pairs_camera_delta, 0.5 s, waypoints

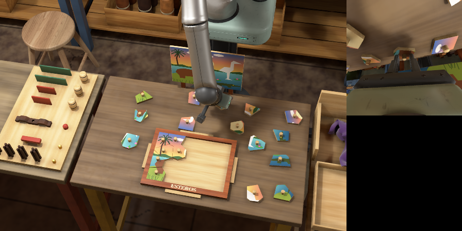R 175 -55 1815, 30 8 95, -88 -36 30, 28. Base. Camera 1480, -5 -58 -81

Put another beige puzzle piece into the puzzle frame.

position x=+1 y=+2 z=+2 rotation rx=-0.3 ry=-0.1 rz=+0.0 grip=-3 | base forward=+0 left=+0 turn_left=+0.0
